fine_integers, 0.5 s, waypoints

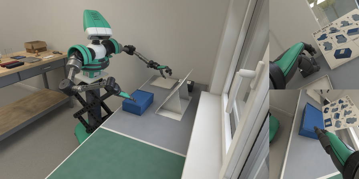R 512 -308 103, -2 -4 -100, 35 94 -4, 28, tips 55 104 75, 26 141 101, 5 153 102, -18 145 97, -40 123 85. L 619 335 138, 67 -25 -70, -71 5 -70, 46, tips 15 -14 124, 24 -76 125, 7 -74 125, -10 -40 67, -21 -39 60. Base. Camera 1042 -1139 710, -42 80 -44, 88 48 3
51223,-30799,10336,-5565,-30835,691,2819,5542,10384,7475,2616,14057,10066,453,15348,10183,-1793,14472,9730,-4039,12279,8485,61938,33456,13835,-16887,19664,-9523,4570,1495,-1398,12422,2384,-7569,12534,658,-7367,12526,-1025,-4013,6655,-2108,-3950,5973,0,0,0

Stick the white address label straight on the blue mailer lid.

52012,-31735,10519,-5406,-30829,1199,2844,5540,10383,7427,2715,14384,9635,458,15324,10228,-1795,14442,9742,-4034,12270,8496,68704,44421,13698,-17799,19439,-10443,3250,1492,-2253,12424,2378,-6951,12538,657,-6833,12523,-1027,-4013,6595,-2108,-3850,5973,5,-13,1
